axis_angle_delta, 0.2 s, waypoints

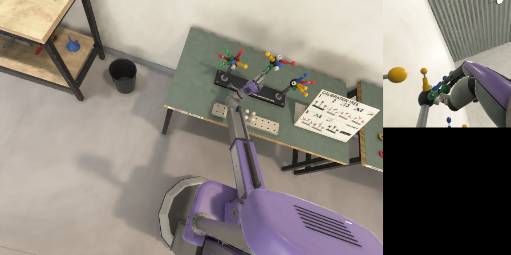R 816 69 1009, 86 -44 26, -34 -10 94, 16, tips 15 32 121, 25 62 123, 6 63 122, -8 28 64, -17 31 56. Base. Camera -45 424 1960, 38 -7 -92, 31 -93 20

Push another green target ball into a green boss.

position: 0.3 -0.2 0.1; gripper: 0.1; thumb: 0.2 2.2 -0.9; index: -0.3 -1.3 -0.4; middle: 0.0 -1.0 -0.4; ring: 0.0 0.0 -0.1; little: 0.0 0.0 0.1
base: 0.0 0.0 0.0
